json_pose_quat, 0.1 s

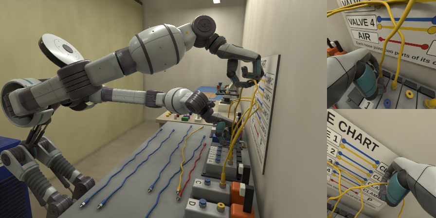R 1087 -134 354, 26 0 -97, 97 -1 26, 0, tips 23 50 134, 28 64 136, 9 56 79. L 1054 19 73, 32 -32 -89, -72 -70 -1, 0, tips 24 -42 133, 28 -70 135, 9 -56 78. Base. Camera 1027 -892 433, -30 93 -22, 95 32 1
{"right": {"position": [1.087, -0.134, 0.354], "rotation": [0.091, 0.703, 0.699, 0.093], "gripper": 0.000, "thumb": [0.023, 0.050, 0.134], "index": [0.028, 0.064, 0.136], "middle": [0.009, 0.056, 0.079]}, "left": {"position": [1.054, 0.019, 0.073], "rotation": [0.086, 0.896, -0.379, 0.216], "gripper": 0.000, "thumb": [0.024, -0.042, 0.133], "index": [0.028, -0.070, 0.135], "middle": [0.009, -0.056, 0.078]}, "base": [0.000, 0.000, 0.000]}

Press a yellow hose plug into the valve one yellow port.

{"right": {"thumb": [0.025, 0.058, 0.130], "index": [0.030, 0.057, 0.132]}, "left": {"position": [1.054, 0.019, 0.074], "rotation": [0.086, 0.895, -0.379, 0.217], "thumb": [0.026, -0.057, 0.126], "index": [0.030, -0.056, 0.127]}}
